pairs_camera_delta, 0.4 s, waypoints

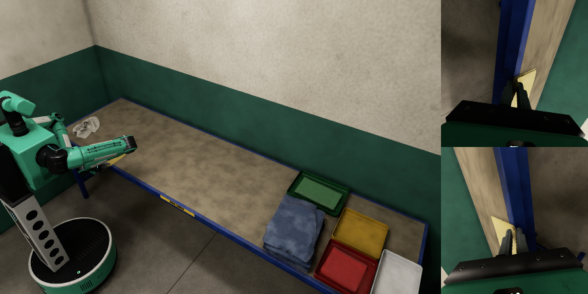R -802 128 2162, 47 1 88, -32 93 16, 10. L -914 79 2222, 47 1 88, 31 -94 -16, 11. Base. Camera 1470, 0 -78 -63

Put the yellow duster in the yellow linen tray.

R: position x=+0 y=+0 z=+0 rotation rx=+0.4 ry=+0.2 rz=-0.2 grip=-3 | L: position x=+0 y=+0 z=-1 rotation rx=+0.4 ry=+0.0 rz=+0.0 grip=-3 | base forward=+0 left=+0 turn_left=+0.0
